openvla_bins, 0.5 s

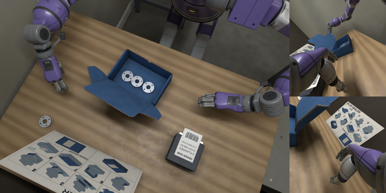R -348 -72 977, 2 30 95, 20 93 -30, 63, tips 15 7 125, 24 86 125, 6 86 125, -10 40 66. L 274 27 920, -25 23 94, 95 26 19, 89, tips 15 5 124, 21 -99 125, 4 -99 125, -13 -99 122. Base. Camera 1792, -1 -29 -96

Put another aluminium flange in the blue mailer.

96 185 120 128 145 186 168 128 128 128 128 128 128 128 128 128 128 128 128 128 128 128 128 128 128 237 128 128 128 128 128 128 128 128 128 128 128 128 128 128 128
